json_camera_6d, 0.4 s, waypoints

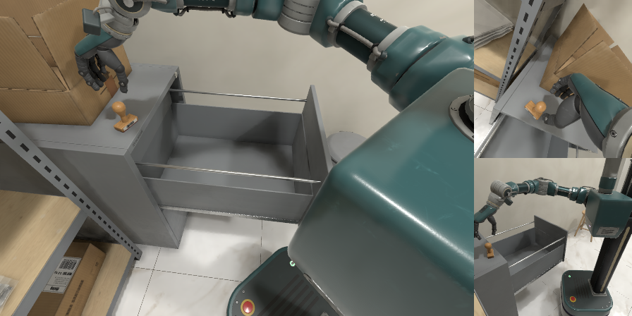R -301 -171 507, -7 64 76, -99 -16 4, 49, tips 14 15 124, 21 79 126, 4 79 125, -12 80 122, -28 83 110. Camera 1113, 2 -65 -76
{"arm": {"position": [-0.301, -0.171, 0.507], "rotation": [-0.144, 0.749, -0.647, -0.987, -0.155, 0.040], "gripper": 0.049, "thumb": [0.014, 0.015, 0.124], "index": [0.021, 0.079, 0.126], "middle": [0.004, 0.079, 0.125], "ring": [-0.012, 0.080, 0.122], "little": [-0.028, 0.083, 0.110]}}

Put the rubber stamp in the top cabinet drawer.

{"arm": {"position": [-0.308, -0.132, 0.554], "rotation": [-0.143, 0.750, -0.646, -0.987, -0.156, 0.038], "gripper": 0.063, "thumb": [0.015, 0.008, 0.124], "index": [0.021, 0.086, 0.126], "middle": [0.004, 0.086, 0.125], "ring": [-0.012, 0.087, 0.122], "little": [-0.027, 0.089, 0.109]}}
